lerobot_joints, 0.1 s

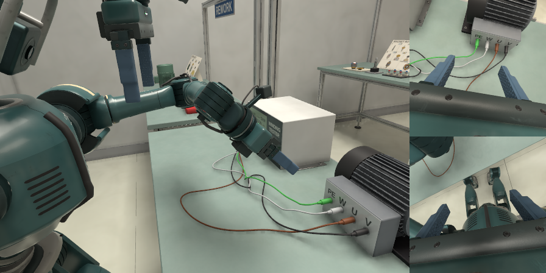R joints 148 13 -96 89 -33 98 -103, 288 5 392, 0 0 -100, 0 -100 0, 110. L joints 94 26 -83 105 -129 97 87, 552 88 196, 69 16 -71, 22 -98 0, 80. Torso joints 355. Base. Camera 391 -424 469, -1 93 -38, 100 -2 -6
{"right_j1.pos": 148.4, "right_j2.pos": 13.0, "right_j3.pos": -96.3, "right_j4.pos": 89.1, "right_j5.pos": -33.2, "right_j6.pos": 98.4, "right_j7.pos": -102.8, "right_grip.pos": 100, "left_j1.pos": 94.4, "left_j2.pos": 25.5, "left_j3.pos": -83.4, "left_j4.pos": 104.8, "left_j5.pos": -129.3, "left_j6.pos": 97.0, "left_j7.pos": 86.5, "left_grip.pos": 73, "t1.pos": 354.7, "forward.pos": 0.0, "left.pos": 0.0, "turn_left.pos": 0.0}

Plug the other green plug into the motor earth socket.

{"done": true}
